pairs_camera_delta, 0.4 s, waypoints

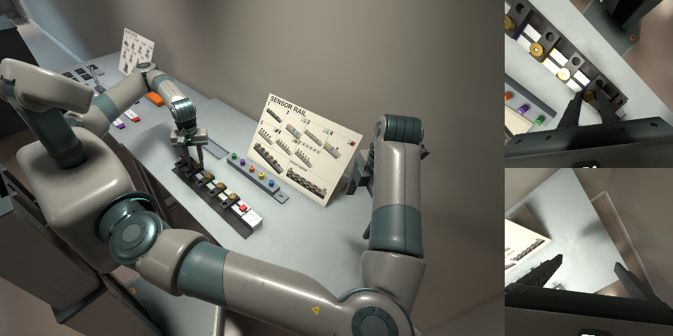R 283 115 680, 1 70 71, 7 71 -70, 128. L -230 -14 1048, 1 70 71, -99 8 -7, 35. Base. Camera 814, -1 -70 -71

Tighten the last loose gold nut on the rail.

R: position x=+0 y=+0 z=+0 rotation rx=-0.1 ry=+0.0 rz=+0.0 | L: position x=+0 y=+1 z=+0 rotation rx=+0.4 ry=+26.4 rz=+26.8 grip=-27 | base forward=+0 left=+0 turn_left=+0.0
